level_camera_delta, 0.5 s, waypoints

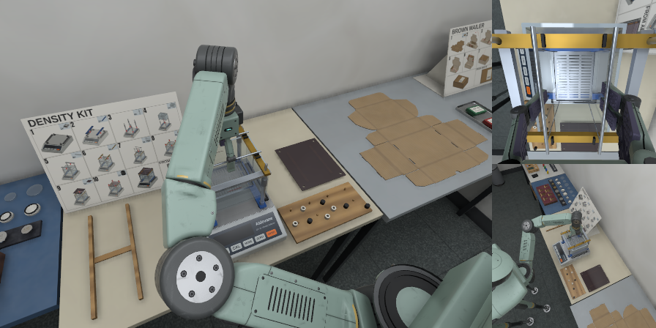R -49 490 452, 0 100 -1, -39 1 92, 83. Base. Camera 1542, 1 76 65, 100 -1 0

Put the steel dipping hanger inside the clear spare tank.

R500505499501500501491 B500500500
